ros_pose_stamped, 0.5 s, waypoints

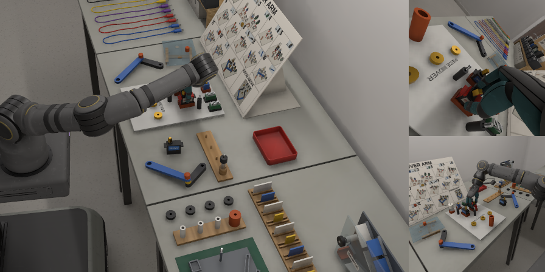R 543 88 43, 0 0 -100, -16 99 0, 14, tips 13 25 104, 16 51 105, 4 51 105. Camera 353 -1159 1134, 14 69 -71, 99 -16 4
pose: {position: {x: 0.5435, y: 0.0878, z: 0.0426}, orientation: {x: -0.082, y: 0.997, z: 0.002, w: 0.000}}
gripper: {position: 0.0142}
thumb: {thumb_x: 0.0133, thumb_y: 0.0245, thumb_z: 0.1041}
index: {index_x: 0.0164, index_y: 0.0512, index_z: 0.1051}
middle: {middle_x: 0.0038, middle_y: 0.0514, middle_z: 0.1049}

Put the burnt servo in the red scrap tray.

pose: {position: {x: 0.5435, y: 0.0878, z: 0.0546}, orientation: {x: -0.082, y: 0.997, z: 0.002, w: -0.001}}
gripper: {position: 0.0000}
thumb: {thumb_x: 0.0160, thumb_y: 0.0493, thumb_z: 0.0933}
index: {index_x: 0.0170, index_y: 0.0327, index_z: 0.0972}
middle: {middle_x: 0.0037, middle_y: 0.0418, middle_z: 0.1005}
